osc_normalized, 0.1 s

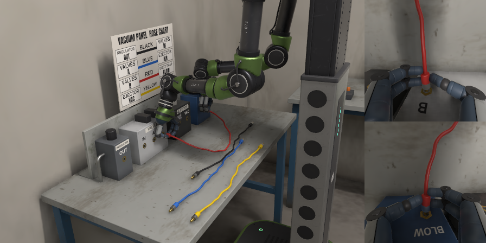R 456 -145 865, -4 14 -99, -14 98 14, 9, tips 0 -13 128, 12 12 130, -12 14 131. L 455 196 866, 3 -21 -98, 18 96 -20, 9, tips 0 14 128, 12 -12 131, -12 -12 131. Base. Camera -348 1298 1469, 51 -78 -37, -84 -53 -6

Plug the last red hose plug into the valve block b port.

[0.008, 0.001, -0.001, 0.000, 0.000, 0.000, 1.00, 0.000, 0.032, -0.025, 0.000, -0.025, -0.016, 0.000, -0.025, -0.015, 0.010, -0.002, 0.000, 0.000, 0.000, 0.000, 1.00, 0.000, -0.032, -0.026, 0.000, 0.026, -0.018, 0.000, 0.026, -0.018, 0.000, 0.000, 0.000]
